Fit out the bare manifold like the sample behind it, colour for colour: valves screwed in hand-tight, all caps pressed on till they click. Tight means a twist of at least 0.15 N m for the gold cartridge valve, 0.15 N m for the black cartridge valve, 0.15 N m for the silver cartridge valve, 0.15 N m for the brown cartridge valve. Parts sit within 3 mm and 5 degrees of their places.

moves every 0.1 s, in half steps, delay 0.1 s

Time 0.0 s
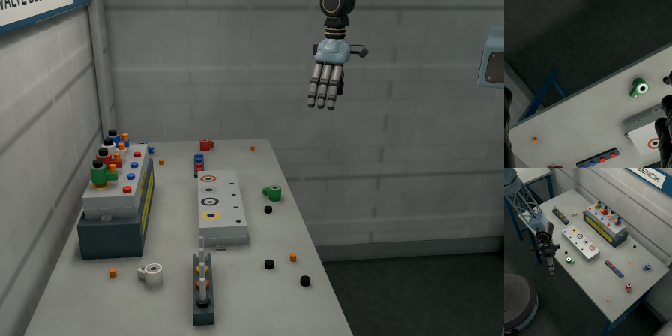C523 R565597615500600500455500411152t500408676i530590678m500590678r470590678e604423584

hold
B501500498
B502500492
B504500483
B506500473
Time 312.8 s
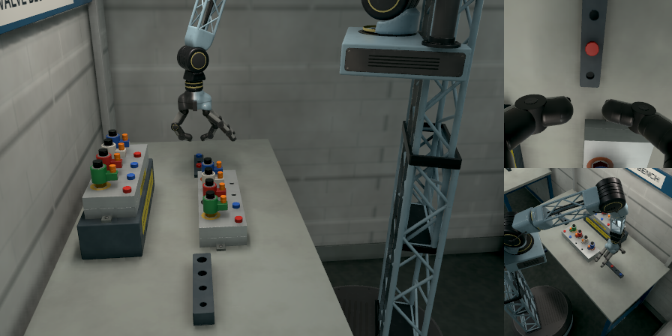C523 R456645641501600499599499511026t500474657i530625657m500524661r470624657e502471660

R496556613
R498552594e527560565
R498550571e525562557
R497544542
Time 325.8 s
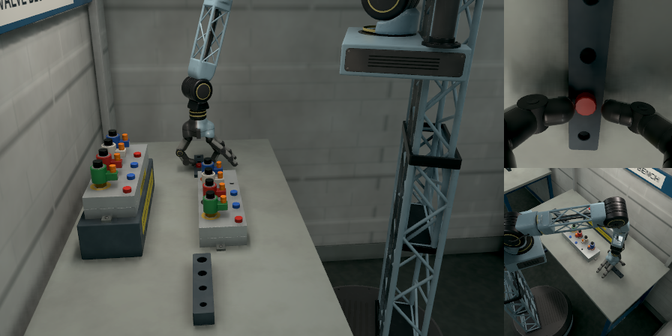C523 R457670647500600500599500511023t500476658i530624657m500522661r470624657e495493663

Rt500498500m500494500
Rt500499499m500498498
Rt500502498i500497503m500495496r500498503
R500500500i500496504m500496497r500496504
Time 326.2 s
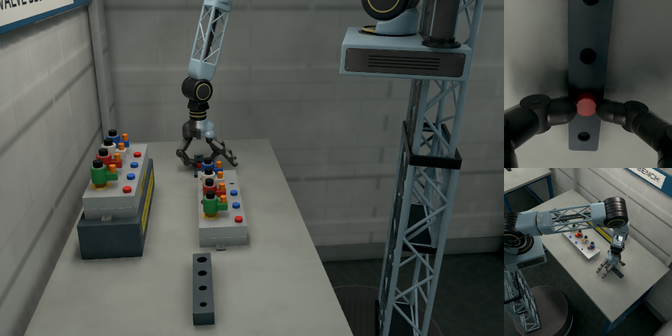C523 R457670647500600500599500511017t500477658i530624657m500517661r470624657e495493663

Rt500504499i500495505r500494505
R500498500i500493506m500496499r500492506
R502498499i500494505r500493506
R500498500i500497503r500494504
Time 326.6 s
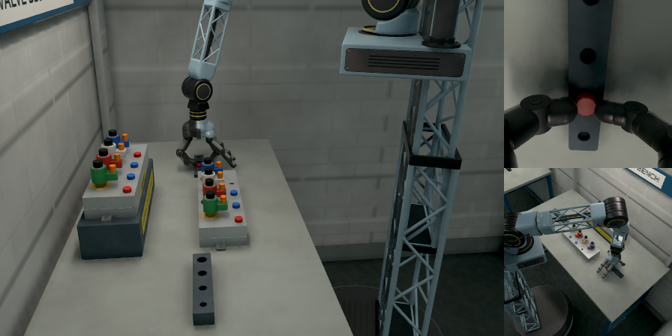C523 R457670647500600500599500511015t500478657i530620661m500516659r470619662e495493663

R499498498t500504498i500497502m500495498r500494504
Rm500494498r500496502
R500498500t500505498i500499501m500493497r500495503
Ri500502499m500492497r500494504
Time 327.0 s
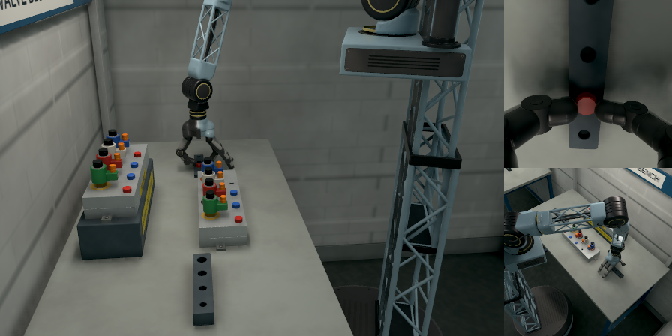C523 R457670647500600500599500511014t500479658i530612667m500516660r470611667e495492663

Rt500506497i500503498m500491496r500494504
R500498500t500507497i500499500m500490495r500493504
R499484498i500497502r500493504
R501466496t500506497i500496502m500491496r500492504
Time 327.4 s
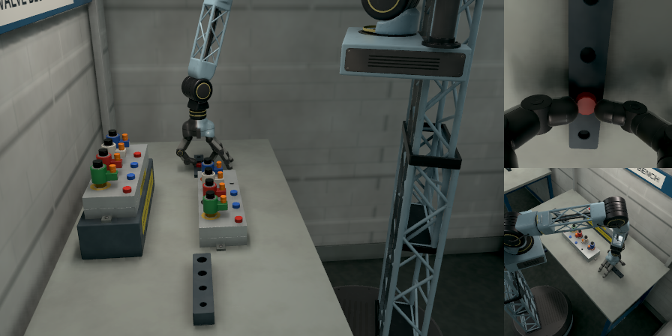C523 R457669647500600500599500511014t500479658i530613667m500516660r470605671e495492663

R509444481i500493504m500492496r500493503
R519432464t500505498i500493504r500495502
R529422439i500492505m500493497
R539420419i500493504r500498501
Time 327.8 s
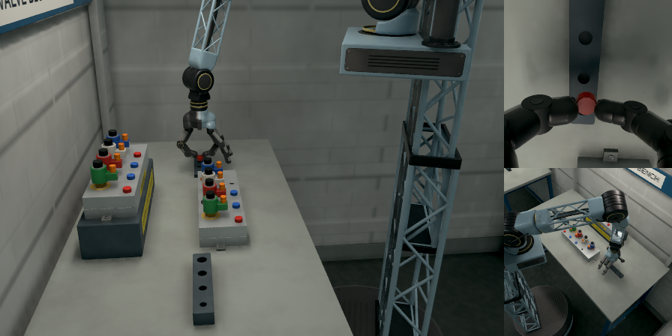C523 R459659643499600500599501511014t500479658i530606671m500516660r470596675e497482660

R548420407
R553422401
R555424401i500498501
R555428401i500498501
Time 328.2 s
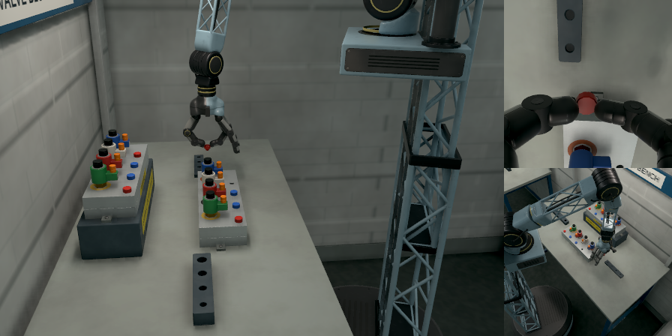C523 R468642625499600500599501511014t500479658i530599675m500516661r470595676e497462641

R556438405
R552450408t500504498e514444405
R545472418e507466409
R537494430e498486414
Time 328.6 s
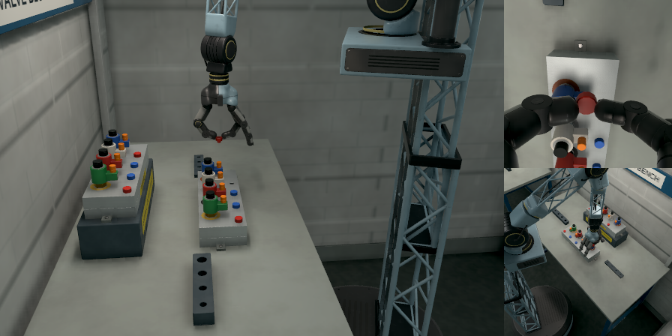C523 R479629605499600500599501511014t500479658i530598675m500516661r470595676e500446619

R529514447
R521526461
R519532468
R516540473
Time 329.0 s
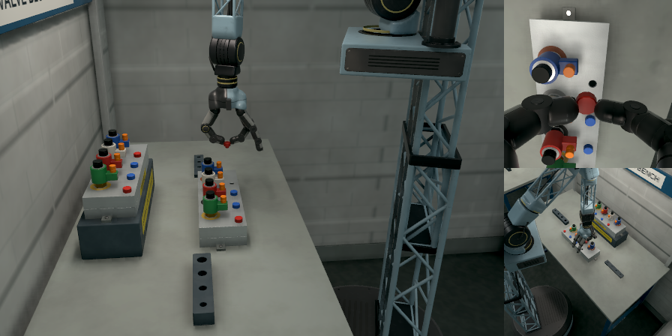C523 R485630593500600500599500511014t500479658i530598675m500516661r470595676e498446598

R512552476e477552398
R507560480
R505568488
R505572495
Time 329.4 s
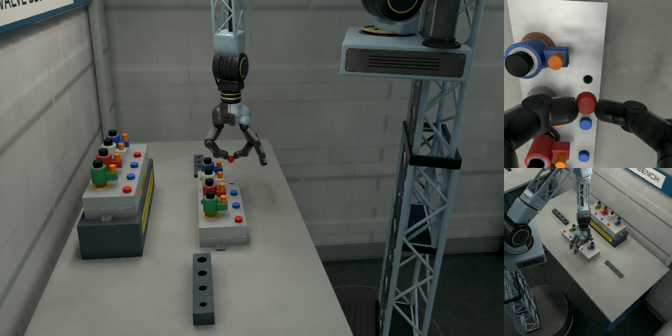C523 R488641587500600500599500511014t500479658i530598675m500516661r470595676e494456578

R503562497
R500544500
R498522501
R500508500
